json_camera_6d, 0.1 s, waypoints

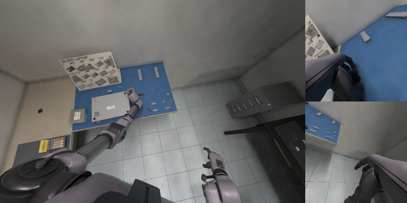R 336 354 647, 0 36 93, 32 -88 34, 56, tips 15 -2 124, 25 95 126, 5 44 74, -11 40 66, -27 38 60. L -179 -66 1000, -1 34 94, 39 87 -31, 15, tips 15 -25 108, 23 -67 110, 5 -43 74, -11 -40 66, -27 -38 59. Base. Head 19 69. Camera 1710, 0 -36 -93
{"right": {"position": [0.336, 0.354, 0.647], "rotation": [-0.946, -0.301, 0.117, 0.323, -0.882, 0.343], "gripper": 0.056, "thumb": [0.015, -0.002, 0.124], "index": [0.025, 0.095, 0.126], "middle": [0.005, 0.044, 0.074], "ring": [-0.011, 0.040, 0.066], "little": [-0.027, 0.038, 0.060]}, "left": {"position": [-0.179, -0.066, 1.000], "rotation": [0.921, -0.363, 0.139, 0.389, 0.868, -0.310], "gripper": 0.015, "thumb": [0.015, -0.025, 0.108], "index": [0.023, -0.067, 0.110], "middle": [0.005, -0.043, 0.074], "ring": [-0.011, -0.040, 0.066], "little": [-0.027, -0.038, 0.059]}, "base": [0.000, 0.000, 0.000], "head": [0.329, 1.199]}

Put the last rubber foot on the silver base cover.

{"right": {"position": [0.336, 0.354, 0.647], "rotation": [-0.947, -0.301, 0.117, 0.323, -0.882, 0.343], "gripper": 0.056, "thumb": [0.015, -0.001, 0.125], "index": [0.025, 0.095, 0.126], "middle": [0.005, 0.043, 0.074], "ring": [-0.011, 0.040, 0.066], "little": [-0.027, 0.038, 0.059]}, "left": {"position": [-0.179, -0.066, 1.000], "rotation": [0.918, -0.374, 0.135, 0.397, 0.863, -0.312], "gripper": 0.006, "thumb": [0.015, -0.029, 0.108], "index": [0.021, -0.058, 0.110], "middle": [0.005, -0.044, 0.073], "ring": [-0.012, -0.041, 0.066], "little": [-0.027, -0.038, 0.059]}, "base": [0.000, 0.000, 0.000], "head": [0.329, 1.191]}
